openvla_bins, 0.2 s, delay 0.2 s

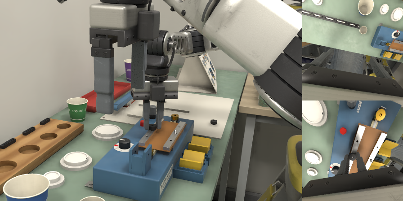R 4 60 904, -4 95 32, 98 -3 21, 21. L -39 -13 499, -4 95 32, 31 -29 90, 110. Base. Camera 1261, 4 -95 -32

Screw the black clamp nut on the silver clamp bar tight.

128 128 128 128 125 127 83 128 128 128 128 128 128 255 128 128 128
